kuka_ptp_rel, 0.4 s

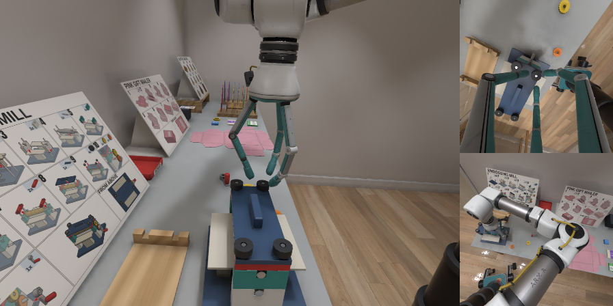R joints 66 60 -80 112 -105 85 76, 418 -224 156, 0 0 -100, -91 41 0, 38, tips 0 -25 199, 22 12 199, -22 13 200. Torso joints 466. Base. Camera 633 127 364, -34 -86 -38, -93 35 5

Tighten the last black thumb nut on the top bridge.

PTP_REL {A1 -1.49, A2 -0.52, A3 -0.66, A4 -0.95, A5 -1.47, A6 -1.59, A7 -0.15}
GRIP(37.2)
